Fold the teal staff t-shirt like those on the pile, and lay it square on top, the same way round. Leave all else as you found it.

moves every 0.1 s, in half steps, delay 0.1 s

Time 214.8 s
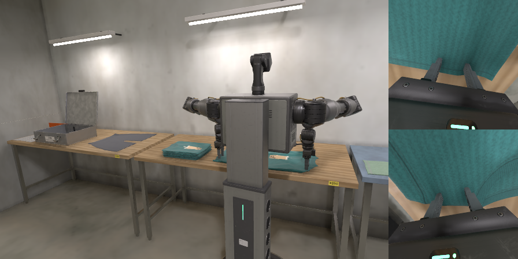C513 R671662625500600500548500588053e712560594 L540662697500600500452500412053e489559695

hold
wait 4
R501504502500500500493 L501504502500500500492
R502504503 L502506503
R504506507500500500490 L504506507500500500490
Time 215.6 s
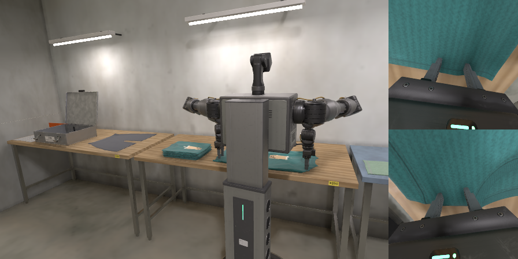C513 R671662625500600500548500588046e712561594 L540662698500600500452500412045e489559695

R505506509 L505504509500500500493
R505504509500500500492 L505504509500500500490
R506506510 L505506509
R506506510500500500493 L505506509500500500492
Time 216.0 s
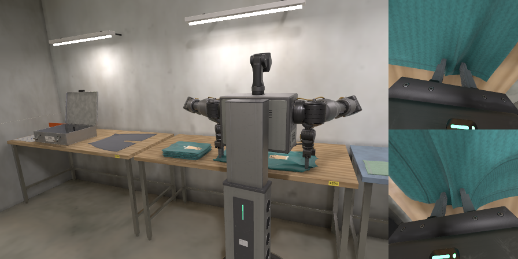C513 R672662626500600500548500588032e712560594 L541662699500600500452500412033e490559695

R508504509 L505506509
R507506508499500498493 L505504509500500500493
R508506509 L505506509
R505506509500500500493 L505506509500500500492
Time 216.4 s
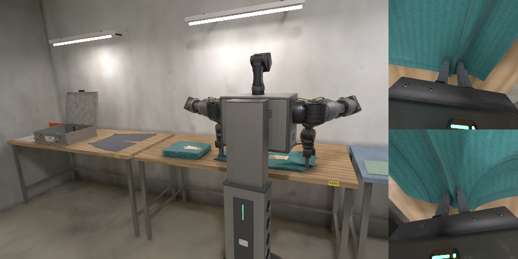C513 R672662628500600500548500588019e711560595 L541662700500600500452500412019e491559696

R506506510 L503506510
R505506509500500500494 L503506510500500500494
R508506509500500500494 L506506510500500500494
R507506508 L504506507
